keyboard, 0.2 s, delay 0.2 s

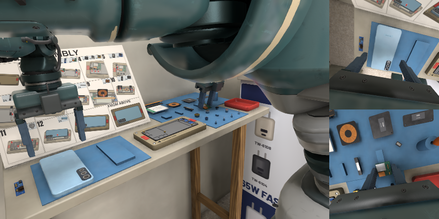R 147 254 812, -17 96 22, 80 0 60, 42. L -244 197 414, 0 100 0, 80 0 61, 92. Base. Camera 271, -2 31 95, 100 6 0

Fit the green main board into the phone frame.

R> r3 x9
